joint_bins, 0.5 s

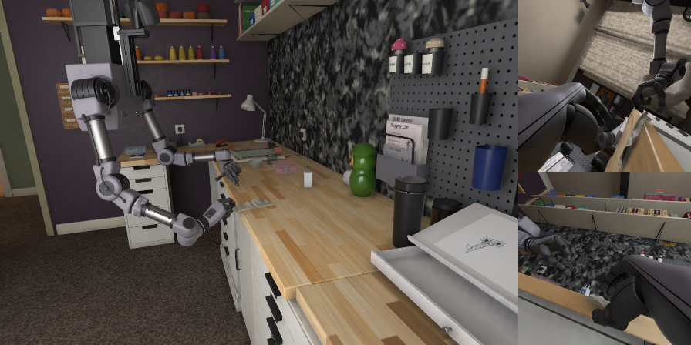R joints 5 11 61 136 -62 -117, 495 -118 0, 59 72 -36, 38 14 91, 34, tips 15 23 125, 23 71 125, 5 71 125, -11 40 66, -27 38 60. L joints 11 6 83 98 -73 -113, 512 53 73, 49 -71 -50, 16 64 -75, 19, tips 15 -30 124, 22 -63 126, 5 -64 125, -11 -40 66, -27 -38 59. Torso joints 502. Base. Camera 660 -1365 495, -2 97 -26, 100 2 -4

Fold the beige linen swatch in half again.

147 124 103 124 124 124 90 128 128 128 128 128 128 128 128 128 128 128 128 128 128 128 128 128 128 128 128 128 50 128 128 128 128 128 128 128 128 128 128 128 128 128 128 128 128 128 128 128
